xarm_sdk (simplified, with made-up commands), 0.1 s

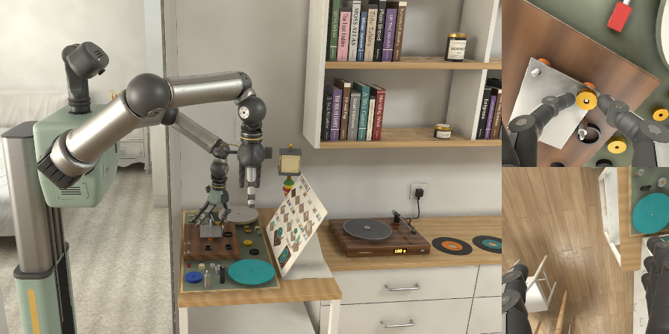R 571 -198 452, 0 0 -100, 0 100 0, 126, tips 0 -75 145, 23 74 147, 0 74 147, -23 74 147. L 458 418 77, -4 -2 -100, 88 48 -5, 24, tips 0 22 145, 23 -102 130, 0 -19 146, -23 -101 130. Base. Camera 519 -1475 954, 4 95 -32, 100 -3 2
right.set_servo_cartesian([570.8, -198.1, 452.5, -179.9, -0.1, 180.0])
right.set_gripper_position(850)
right.move_thumb(0.0, -75.3, 145.1)
right.move_index(23.0, 73.6, 146.7)
right.move_middle(0.0, 73.6, 146.7)
right.move_ring(-23.0, 73.6, 146.7)
left.set_servo_cartesian([458.0, 418.3, 77.3, -177.3, 0.1, 118.8])
left.set_gripper_position(159)
left.move_thumb(0.0, 22.4, 144.8)
left.move_index(23.0, -102.2, 129.6)
left.move_middle(0.0, -18.9, 146.4)
left.move_ring(-23.0, -101.5, 130.0)
base.move(0.0, 0.0, 0.0)

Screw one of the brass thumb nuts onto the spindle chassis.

right.set_servo_cartesian([570.9, -198.1, 452.9, -179.9, -0.1, 180.0])
left.set_servo_cartesian([458.2, 418.6, 76.1, -177.2, 0.2, 103.3])
left.set_gripper_position(140)
left.move_thumb(0.0, 20.4, 143.8)
left.move_index(23.0, -103.1, 129.5)
left.move_middle(0.0, -15.9, 145.4)
left.move_ring(-23.0, -102.3, 129.3)
base.move(-0.1, 0.0, 0.0)
